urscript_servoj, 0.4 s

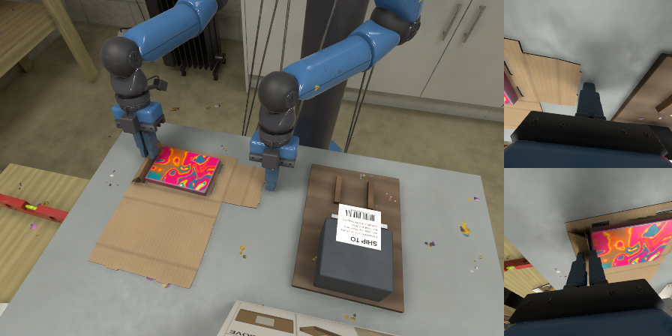R joints -25 11 88 7 -85 -13, 496 10 822, 16 21 -96, -62 78 6, 11. L joints -1 -25 119 -10 -82 39, 318 251 795, 20 17 -96, -61 79 2, 0. Torso joints 708. Base. Camera 573 533 1385, -34 -47 -81, -79 62 -3
servoj([-0.4388, 0.1858, 1.5409, 0.1222, -1.4913, -0.2212]) # right
rq_move(225) # right
servoj([-0.0156, -0.4439, 2.0707, -0.1792, -1.4340, 0.6735]) # left
rq_move(255) # left
set_torso([0.708])
set_base([0.000, 0.000, 0.0000])

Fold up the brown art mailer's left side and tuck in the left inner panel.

servoj([-0.4336, 0.1905, 1.4959, 0.1330, -1.4541, -0.2294]) # right
rq_move(233) # right
servoj([-0.0747, -0.4121, 2.0472, -0.1908, -1.4546, 0.7303]) # left
set_torso([0.707])
set_base([0.000, 0.000, 0.0009])
